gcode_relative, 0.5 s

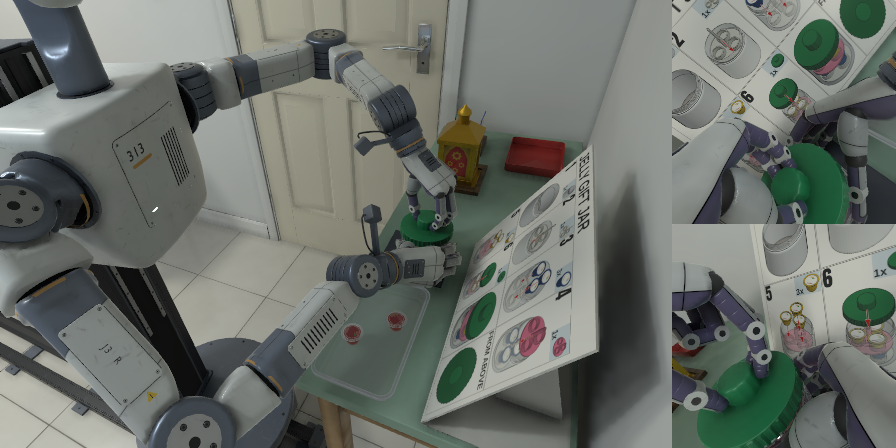R 569 124 48, 4 89 -46, 100 -4 0, 88, tips 15 -8 124, 21 96 125, 4 95 125, -13 90 122, -27 90 109. L 568 143 103, 0 0 -100, -84 54 0, 27, tips 17 -25 124, 24 -67 125, 5 -66 125, -10 -42 56, -21 -41 51. Base. Camera 568 -510 602, -22 76 -61, 97 22 -8

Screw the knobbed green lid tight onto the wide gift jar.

T1 G91 G1 X0.0 Y0.0 Z0.0 A0.0 B0.0 C0.0 S73.3
T2 G91 G1 X-0.2 Y-0.2 Z-0.6 A-0.1 B0.1 C-27.7 S9.8
T2 M100 (thumb) -2.5 -0.5 -0.4
T2 M100 (little) -0.4 -0.9 -0.3
